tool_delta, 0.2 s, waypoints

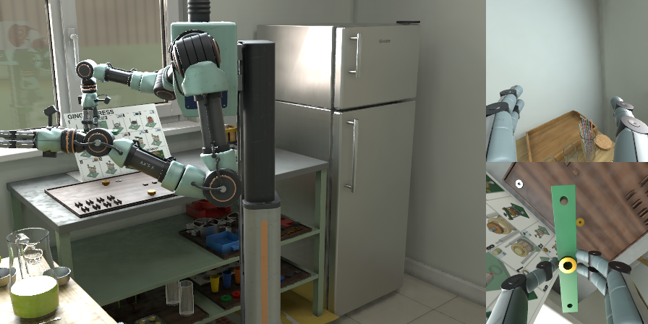R -594 428 2126, 1 100 2, -10 2 -99, 22, tips 0 -19 145, 12 20 146, -12 20 147. L -584 276 1288, -99 -9 -10, -11 18 98, 126, tips 0 75 145, 12 -74 147, -12 -74 147. Base. Camera 650, 0 26 97, 100 1 0

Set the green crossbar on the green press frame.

R510485462501500523485t500525488i500480493m500479492 L499499500500500500500 B500500500
